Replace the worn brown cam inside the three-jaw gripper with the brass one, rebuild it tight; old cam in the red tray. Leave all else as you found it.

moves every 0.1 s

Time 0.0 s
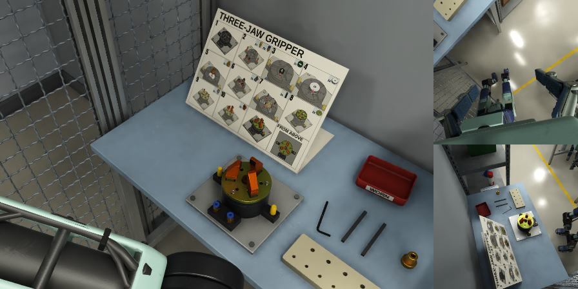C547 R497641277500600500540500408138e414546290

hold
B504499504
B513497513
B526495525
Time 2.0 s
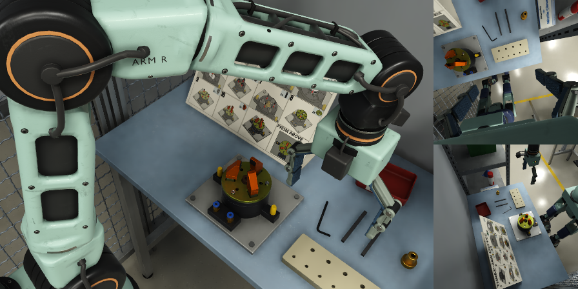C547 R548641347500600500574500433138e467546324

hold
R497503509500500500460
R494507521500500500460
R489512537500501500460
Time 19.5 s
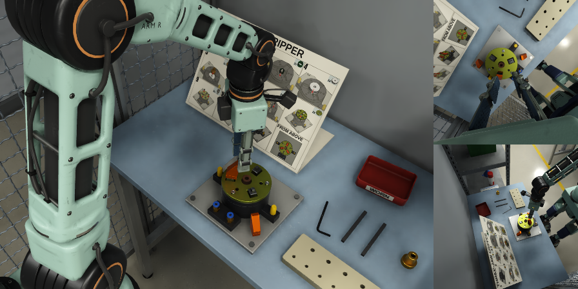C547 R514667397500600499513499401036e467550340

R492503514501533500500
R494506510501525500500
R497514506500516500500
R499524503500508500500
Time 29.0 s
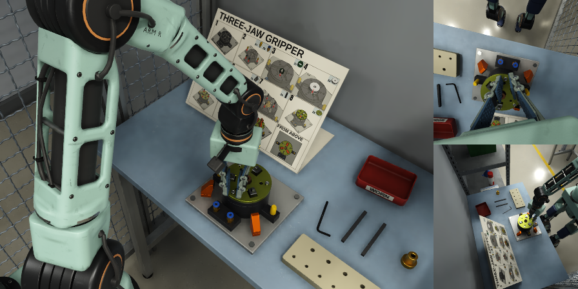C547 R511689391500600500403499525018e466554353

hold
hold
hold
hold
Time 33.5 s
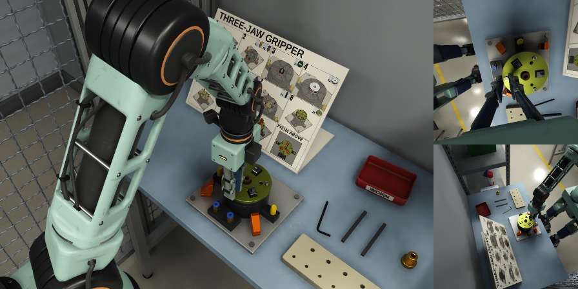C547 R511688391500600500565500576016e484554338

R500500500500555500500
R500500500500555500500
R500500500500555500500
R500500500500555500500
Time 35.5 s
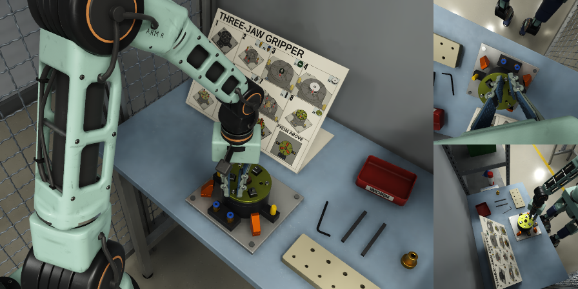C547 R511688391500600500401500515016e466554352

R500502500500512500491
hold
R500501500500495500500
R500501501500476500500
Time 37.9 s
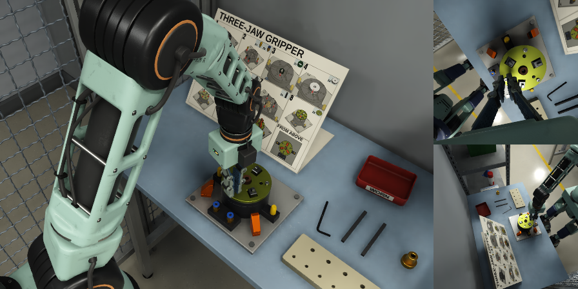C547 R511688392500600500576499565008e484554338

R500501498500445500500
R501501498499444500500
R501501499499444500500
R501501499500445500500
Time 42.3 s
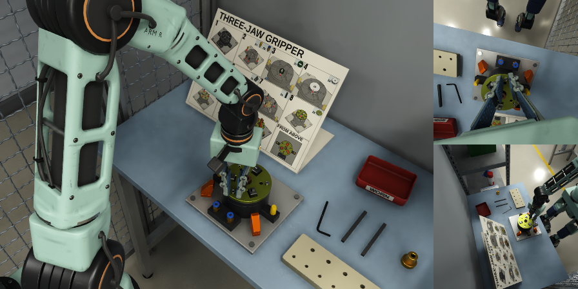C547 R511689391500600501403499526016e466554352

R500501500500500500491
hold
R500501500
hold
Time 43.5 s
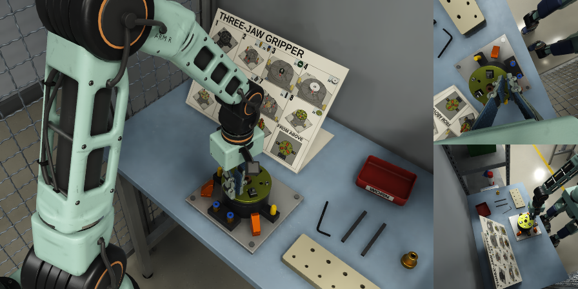C547 R512688390500600499424500436008e470553349

R497501502500444501500
R497501501501443501500
R496501501500443501500
R496502500500443501500
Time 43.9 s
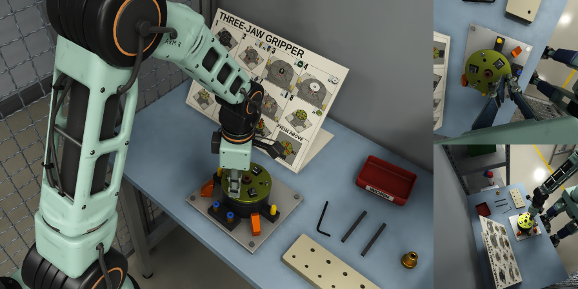C547 R512688391501600500497500400008e473553346

R496502499499443501500
R496502499499443501500
R496502498499444501500
R496501497499444501500
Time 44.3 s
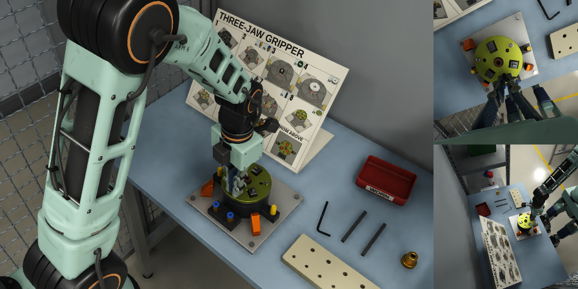C547 R512688392501600501573500431008e477553343

R496501497499444501500
R497502496499444501500
R498502496498444501500
R498502496498444500500
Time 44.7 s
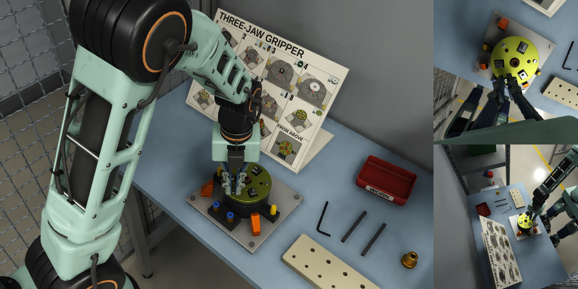C547 R511688392501600501600499508008e480553341

R499502496499444500500
R499502496499445501500
R500502496499445500500
R501502496499444500500
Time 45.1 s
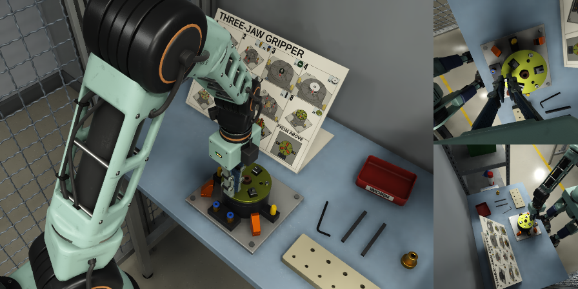C547 R510688392500600501562499579008e484554338

R502501497499443500500e515504490
R502501497499443500500
R503501498500444500500
R503501499500444500500
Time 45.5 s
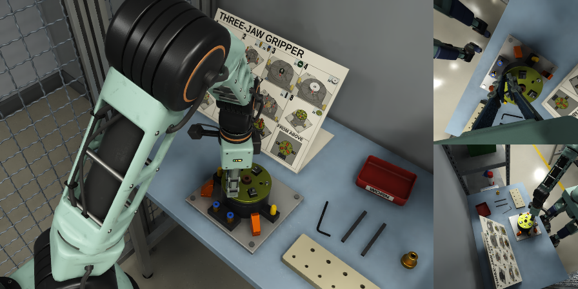C547 R510688391499600500482500598008e490555333

R503501499500457499500
R503501500500479499500
hold
hold
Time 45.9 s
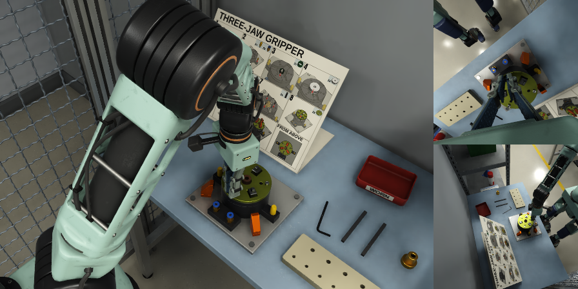C547 R510688391500600500455500589008e493556332

R503501500501500500514
R503500500501503500508
R502501500500523499500
R500500501500544499500
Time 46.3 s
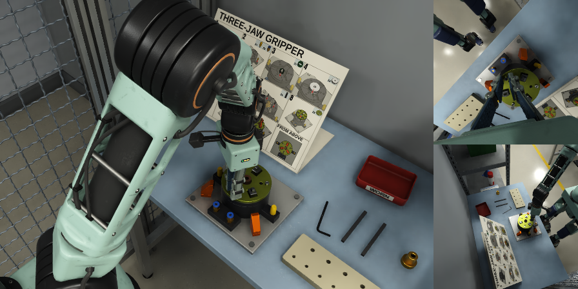C547 R511688391500600501477500597016e492556332

R499500500500554500500
R500500499500555500500
R500500500500555500500
R500500501500555500500
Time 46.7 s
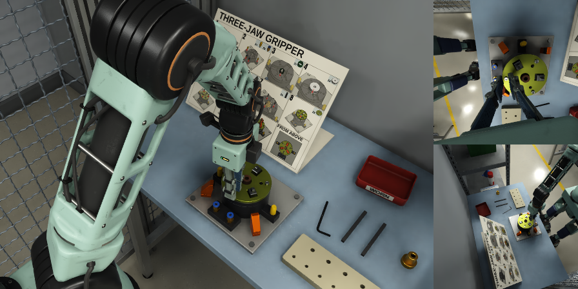C547 R511688391500600501556499583016e486554336

R500500500500556500500
R500500500500556500500
R500500500500556500500
R500500501500556500500
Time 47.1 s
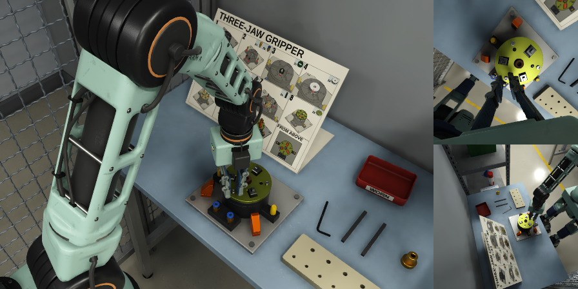C547 R511688391501600500599499514016e482553339

R500500501500555500500
R501500500500556500500
R500500500500556500500
R499500500500556500500
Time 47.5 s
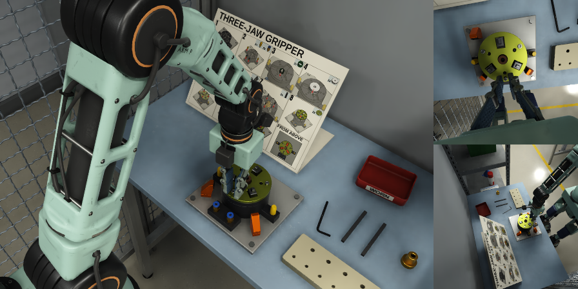C547 R511688391500600500576500435016e478553342

R499500500500554500500
R500500500500555500500
R501500500500556500500
R500500499500556500500
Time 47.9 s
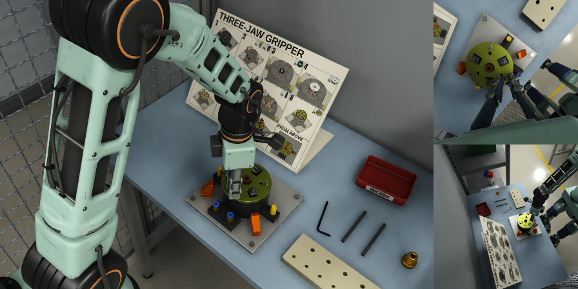C547 R511688391500600500503500400016e474553345

R500500499500555500500
R500500500500556500500
R500500500500555500500
R500500500500555500500
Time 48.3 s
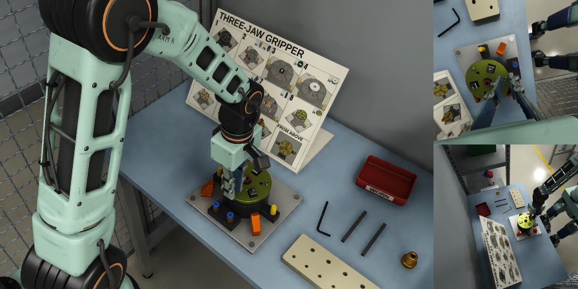C547 R511688391500600500428500431016e471553348

R500501499500556500500
R500501500500555500500
R500500500500555500500
R499500500500551500500
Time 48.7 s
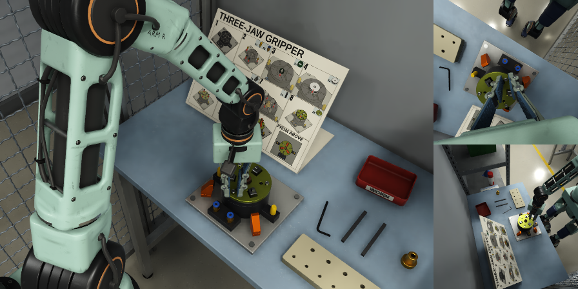C547 R511688391499600500400499506016e467554351

R499501500500533500500
hold
hold
hold
R500500500500500500491
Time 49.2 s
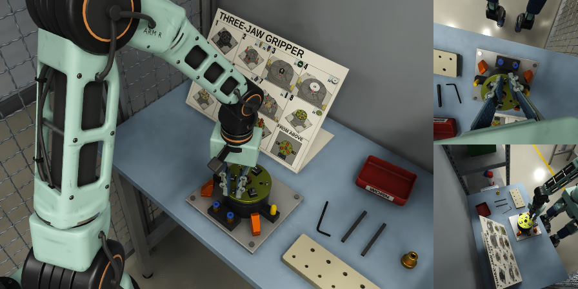C547 R511689391499600500403499525016e466554352

R500501501
hold
hold
hold
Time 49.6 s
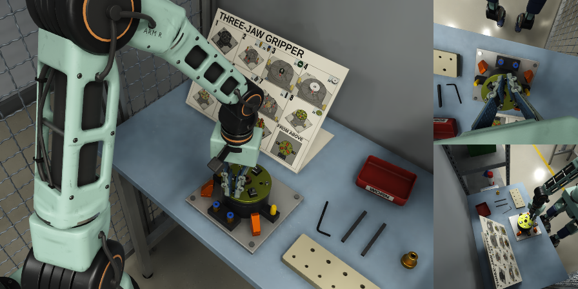C547 R511689391499600500403499526009e466554352

hold
R500501501500487500500
R500501501500465500500
R500501501500450500500
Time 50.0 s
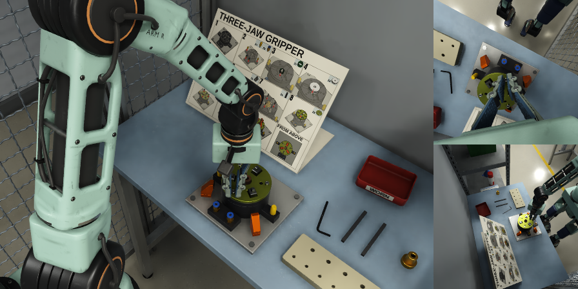C547 R511689390500600500400500492009e467554351

R500501501500445500500
R499501501500444500500
R499501501500444500500
R498501501500443501500
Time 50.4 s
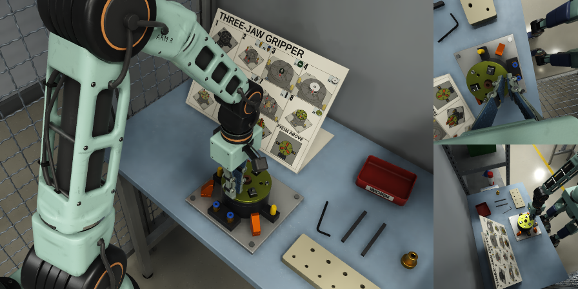C547 R512689391501600500439500421009e470553348

R498501501500444501500
R498501500500444501500
R498501500500443501500
R498501499500443501500
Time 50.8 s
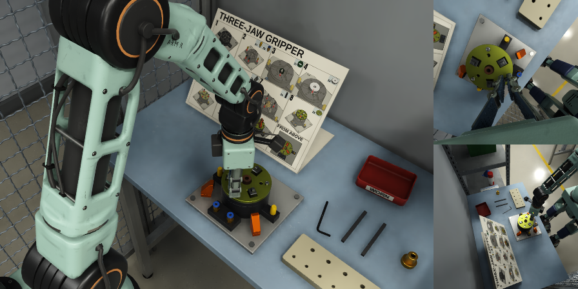C547 R512688391500600500517500402009e474553346

R497501499500443501500e512500491
R497501499500443500500
R497501498500444500500
R498501498499444501500
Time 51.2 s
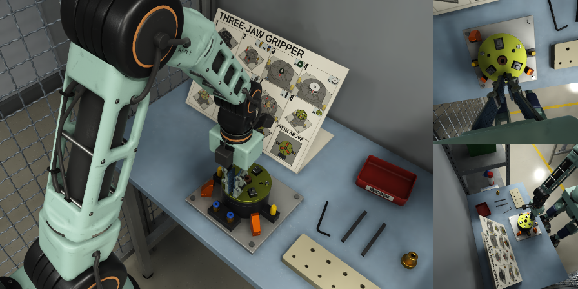C547 R511688392501600501585499447009e478553342

R498501498499445501500
R499501498499443501500
R499501497499444500500
R499501497499444500500
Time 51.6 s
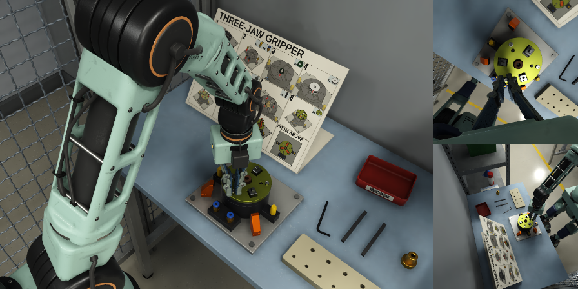C547 R511688392501600500596499528009e482553340

R500501497500444500500
R500501497499443501500
R500501498499444500500
R501500498499444500500
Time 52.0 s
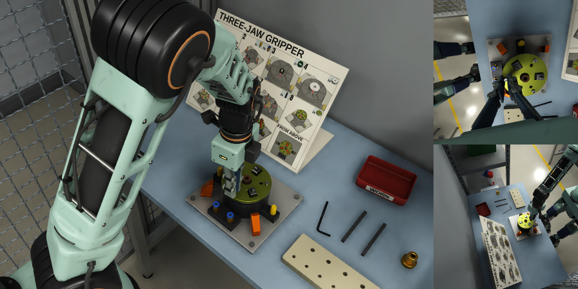C547 R511688391500600500543499590009e486554336

R501500498500444500500
R501500498500444500500
R501500499500445500500
R501500499500457500500
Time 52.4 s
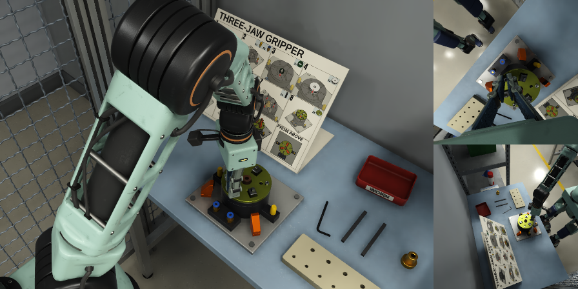C547 R511688391500600500464500593009e491556333

R501500499500479500500
hold
hold
R501500500500500500507
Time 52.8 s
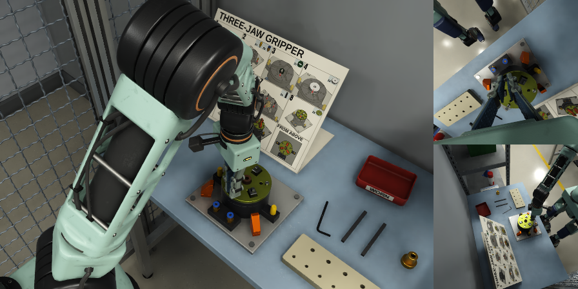C547 R511688391500600500454499589009e493556331

hold
hold
hold
R499500500500504500500
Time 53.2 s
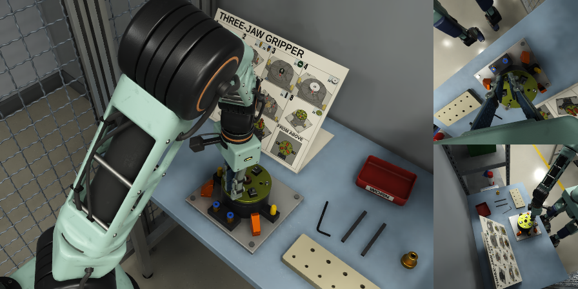C547 R511688391500600500455499589016e493556331

R499500500500523500500
R500500500500544500500
R500500500500554500500
R500500500500556500500
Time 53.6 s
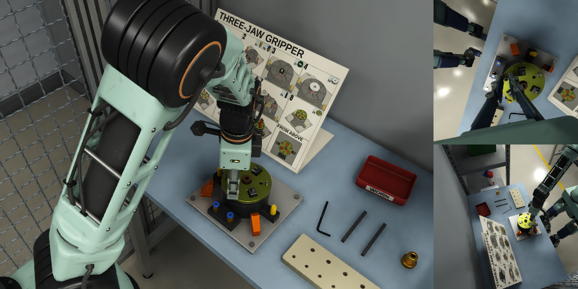C547 R511688391500600501518499598016e489555334

R500500500500555500500
R500500500499555500500
R500500500499556500500
R500500500500556500500
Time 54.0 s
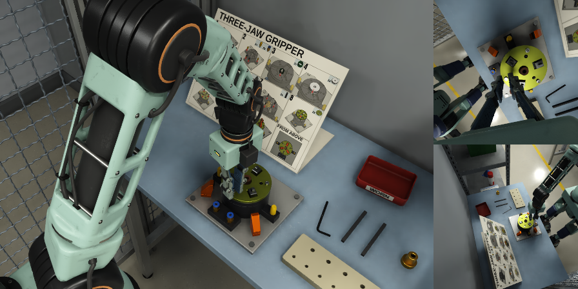C547 R511688391500600500585500553016e484554338

R500500500500555500500
R500500500500556500500
R500500500500556500500
R500500500500555500500
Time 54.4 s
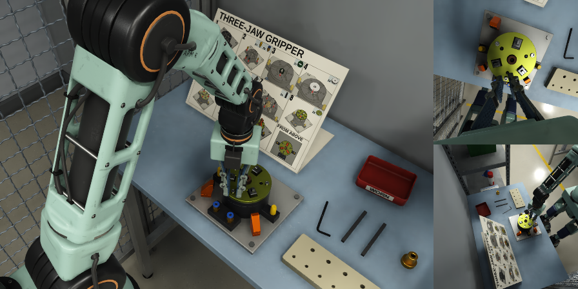C547 R511688391500600500596500472016e480553341

R500500500500555500500
R501500500500555500500
R500500500500555500500
R500500500500556500500
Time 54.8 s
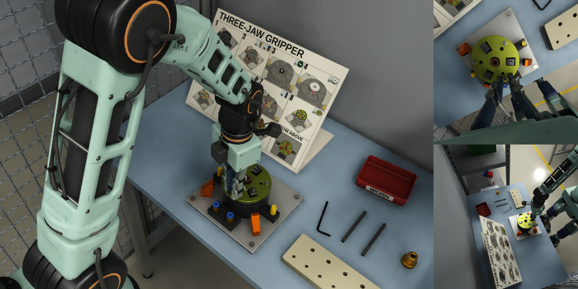C547 R511688391500600500545500410016e476553344

R500500500500555500500
R500500500500556500500
R500500500500555500500
R499500500500555500500
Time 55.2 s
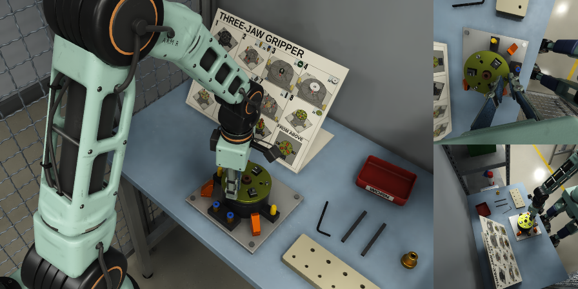C547 R511688391500600500463500407016e473553346

R500500500500555500500
R500500500500555500500
R501500500500555500500
R500500500500555500500e495501505
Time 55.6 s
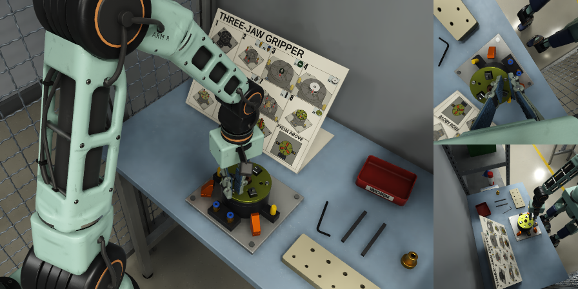C547 R511688391500600500406500465016e469553349

R500500500500555500500
R500500500500552500500
R499500500500532500500
R500500500500511500500
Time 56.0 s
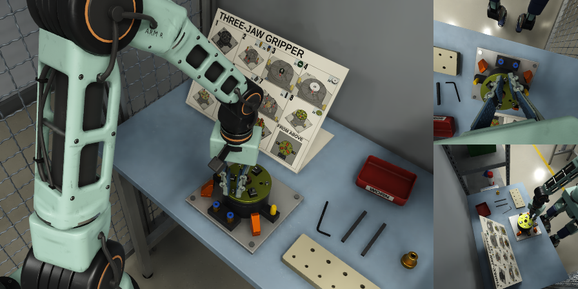C547 R511688391500600500403500524016e467553351

hold
hold
R499500500500499500491
hold
hold
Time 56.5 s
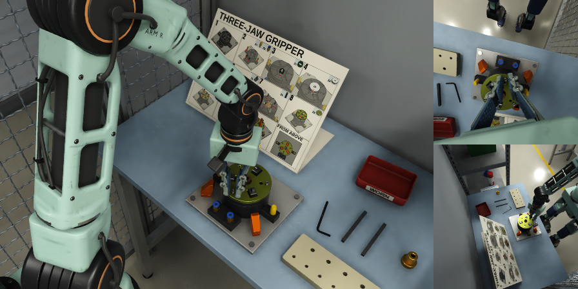C547 R511688391500600500403500524011e466553351

hold
R499500500500496500500
R500500500500477500500
R500500500500456500500
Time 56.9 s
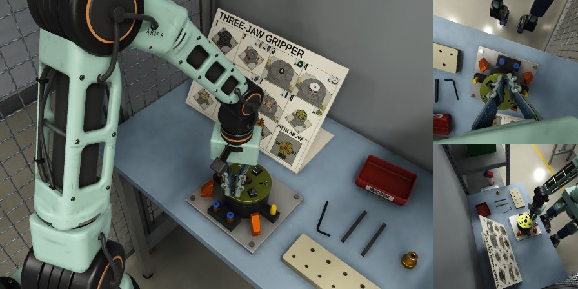C547 R511688391500600500400500510009e467553351

R499500501500446500500
R499500501500445500500
R499500501500444500500
R499500500500444500500
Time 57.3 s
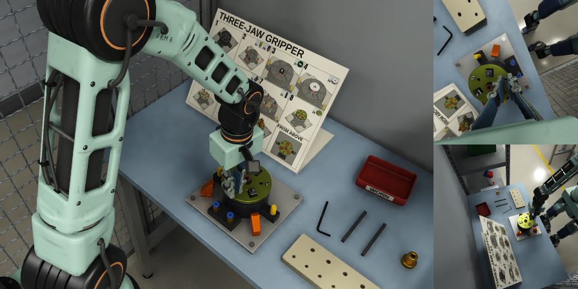C547 R511688391500600500425500433009e471553348

R499500500500445501500
R498500500500445501500
R498500500500444500500
R498500499500444500500
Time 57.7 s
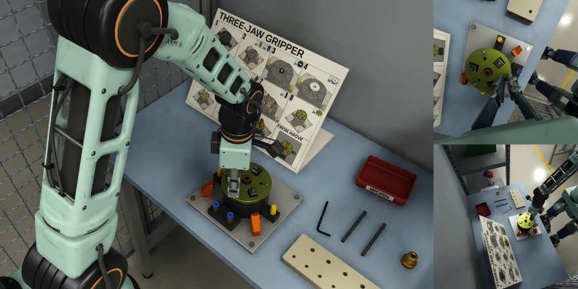C547 R512688391501600500499500400009e474553345

R498500499499445501500
R499501499499444501500
R498500499500445501500
R498500498500445500500
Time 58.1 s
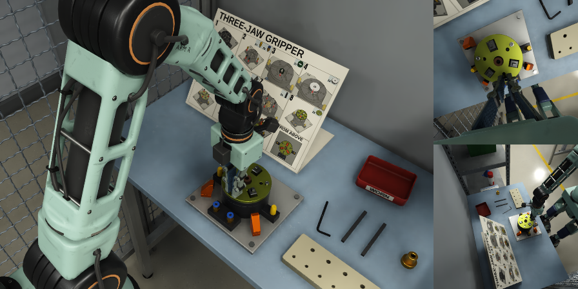C547 R511688391500600500574500432009e478553343

R498501498499445500500
R499501498499445500500
R499500498499444501500
R499500498499445501500
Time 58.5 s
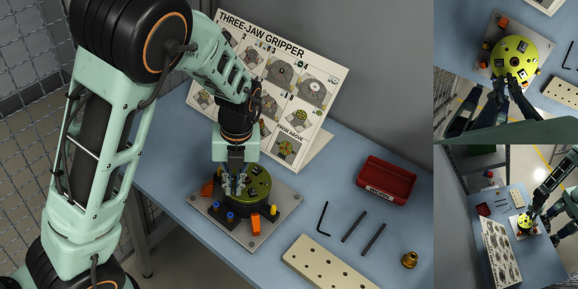C547 R511688392501600500600499509009e481553340

R499500498500444500500
R500501498500445500500
R500501498499445500500
R500500498499445500500
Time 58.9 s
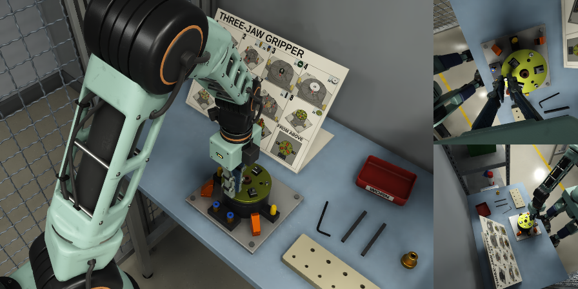C547 R511688391501600500560499580009e485554337

R500500499500445500500e515504490
R500500499500444500500
R501500499500445500500
R501500499500449500500
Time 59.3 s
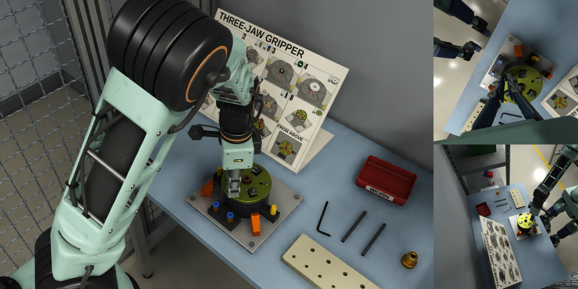C547 R511688391500600501481499598009e491555333

R501500500500468500500
hold
R500500500
R500500500500500500500
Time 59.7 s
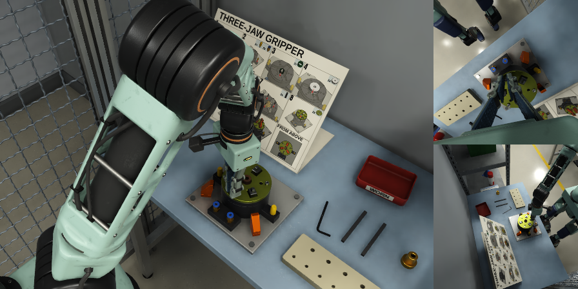C547 R511688391500600501454499589009e493556331

hold
hold
R500499500
R500498500
R500498500
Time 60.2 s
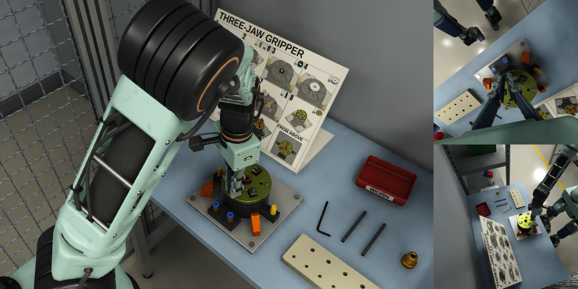C547 R511688391500600501454499589009e493556331

hold
R500499500
hold
hold
hold
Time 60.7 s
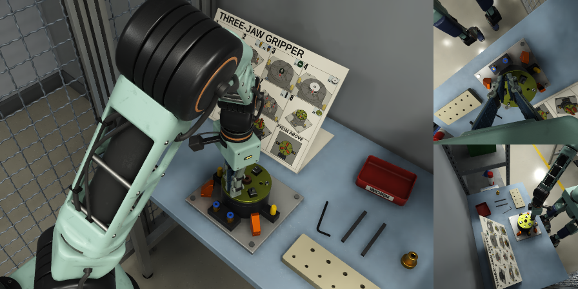C547 R511687391500600501454499589009e492556331

R500502500
R500503500500500500509
hold
hold
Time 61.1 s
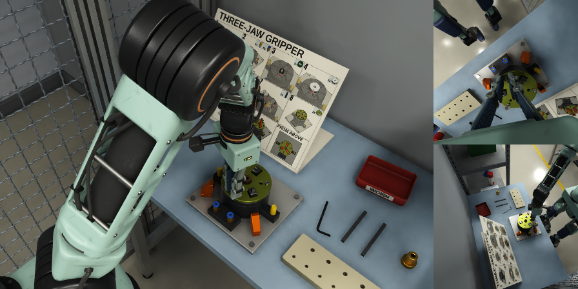C547 R511688391500600501454499589018e493556331

hold
R500498500
R500491499
R500483499500501500500
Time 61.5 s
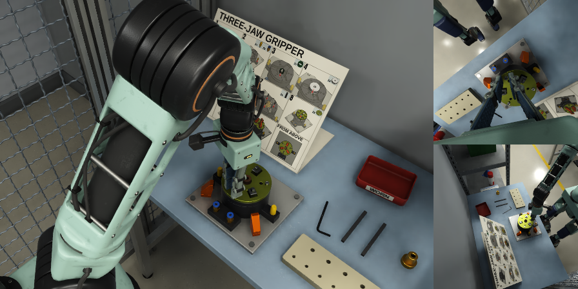C547 R511686391500600501454499589018e492555330

R500482500500506500500
R501487501500512500500
R503494501499524500500
R505498501499536500500
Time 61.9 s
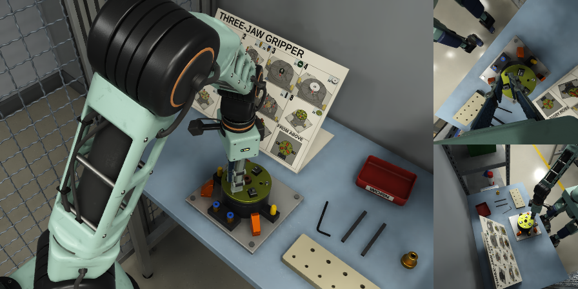C547 R512681391500600500479500598018e487553329

R506500503500543500500
R506499503501547500500
R506499502500547500500
R506500502500548500500
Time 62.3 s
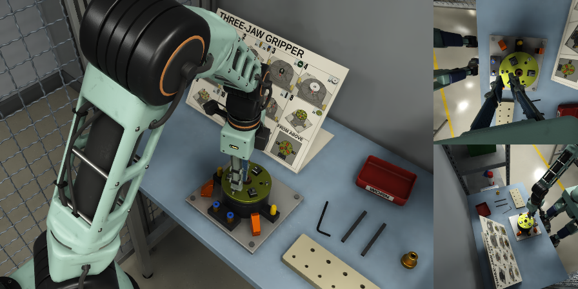C547 R514680392500600500547500588018e485553332

R506501503500548500500
R506500503500549500500
R506500502500549500500
R506500502500548500500
